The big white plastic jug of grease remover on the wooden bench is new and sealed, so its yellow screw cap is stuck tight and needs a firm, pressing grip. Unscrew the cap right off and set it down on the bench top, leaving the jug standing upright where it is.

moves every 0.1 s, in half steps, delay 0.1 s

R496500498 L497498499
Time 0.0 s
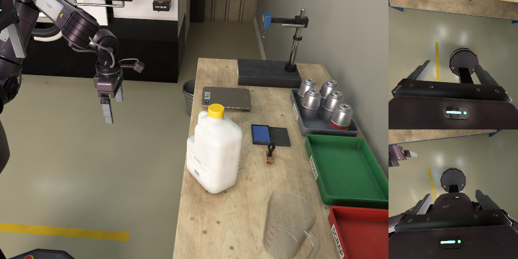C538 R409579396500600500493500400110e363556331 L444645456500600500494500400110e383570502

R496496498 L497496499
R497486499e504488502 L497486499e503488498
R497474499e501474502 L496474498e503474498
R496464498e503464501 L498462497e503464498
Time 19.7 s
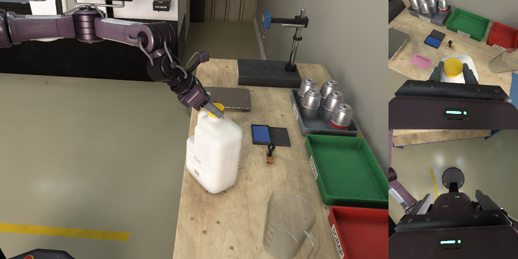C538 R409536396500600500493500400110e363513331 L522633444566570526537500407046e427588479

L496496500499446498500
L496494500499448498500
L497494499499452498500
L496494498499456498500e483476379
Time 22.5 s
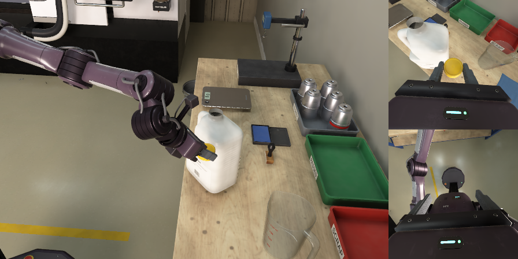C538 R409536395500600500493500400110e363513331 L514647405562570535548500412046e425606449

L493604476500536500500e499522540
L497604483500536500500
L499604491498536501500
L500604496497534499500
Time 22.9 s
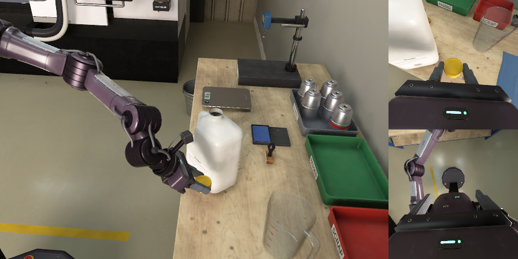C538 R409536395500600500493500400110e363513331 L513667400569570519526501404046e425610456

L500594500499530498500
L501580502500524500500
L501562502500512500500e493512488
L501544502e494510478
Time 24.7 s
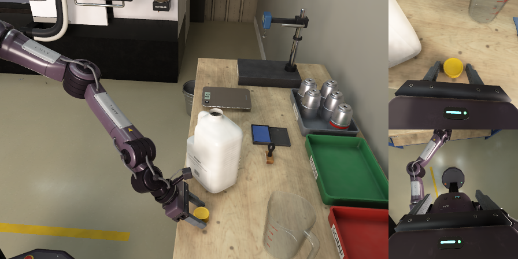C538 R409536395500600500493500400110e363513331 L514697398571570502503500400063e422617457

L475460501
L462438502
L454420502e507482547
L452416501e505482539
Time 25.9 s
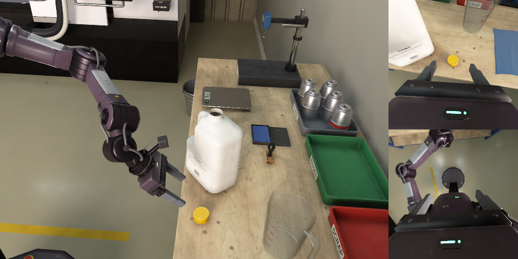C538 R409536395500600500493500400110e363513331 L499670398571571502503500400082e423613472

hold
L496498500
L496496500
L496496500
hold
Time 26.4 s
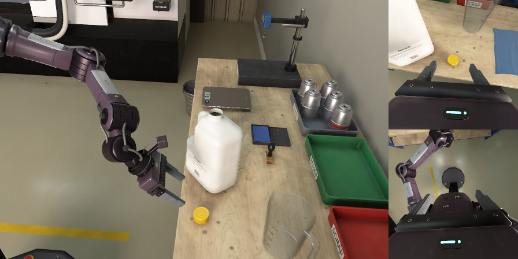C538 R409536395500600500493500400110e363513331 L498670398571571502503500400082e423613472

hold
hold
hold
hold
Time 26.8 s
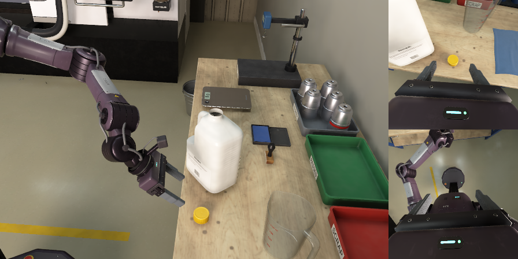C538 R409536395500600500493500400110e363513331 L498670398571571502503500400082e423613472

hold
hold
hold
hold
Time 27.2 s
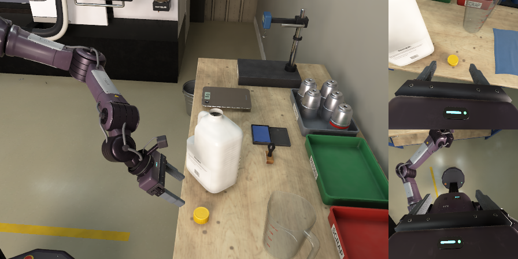C538 R409536395500600500493500400110e363513331 L498670398571571502503500400082e423613472

done
